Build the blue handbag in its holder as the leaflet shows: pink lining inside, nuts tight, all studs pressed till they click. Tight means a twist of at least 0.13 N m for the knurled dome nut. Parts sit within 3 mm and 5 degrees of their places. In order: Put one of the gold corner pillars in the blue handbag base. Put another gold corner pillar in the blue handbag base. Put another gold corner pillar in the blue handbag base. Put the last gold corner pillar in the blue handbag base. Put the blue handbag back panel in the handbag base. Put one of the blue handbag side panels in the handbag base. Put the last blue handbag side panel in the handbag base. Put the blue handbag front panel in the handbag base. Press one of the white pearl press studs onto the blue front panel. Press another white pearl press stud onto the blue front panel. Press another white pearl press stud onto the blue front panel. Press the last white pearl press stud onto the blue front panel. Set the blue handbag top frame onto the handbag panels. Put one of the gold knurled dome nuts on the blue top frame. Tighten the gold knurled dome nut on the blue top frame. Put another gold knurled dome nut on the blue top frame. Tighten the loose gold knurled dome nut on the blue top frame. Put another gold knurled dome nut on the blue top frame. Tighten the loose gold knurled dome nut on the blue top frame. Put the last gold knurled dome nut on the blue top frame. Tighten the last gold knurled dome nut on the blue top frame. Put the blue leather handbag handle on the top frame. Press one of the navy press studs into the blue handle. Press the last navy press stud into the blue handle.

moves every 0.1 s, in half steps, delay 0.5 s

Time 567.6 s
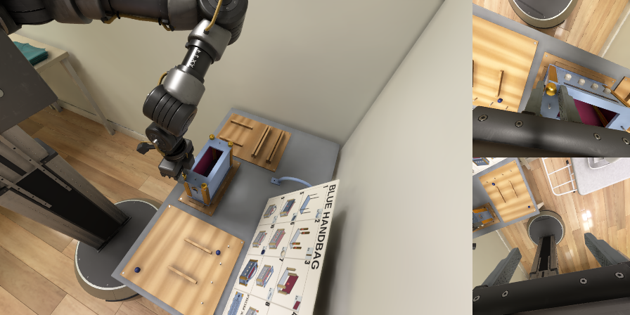C555 R399563248500600500446500416110e361481198 L462655332500600500520500598025e493554374

L500500500499372502500
L500500500500372500500
L500500500500372500500
L500500500500372500500e500502500
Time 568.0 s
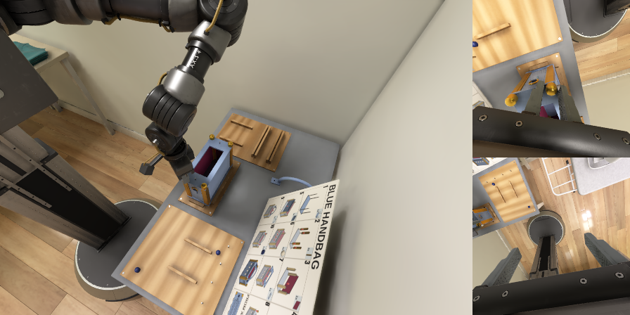C555 R399563248500600500446500416110e361481198 L462655332500600500437500577025e493556374

L500500500499374502500
L500500500499400502500
L499500502502446501500
hold
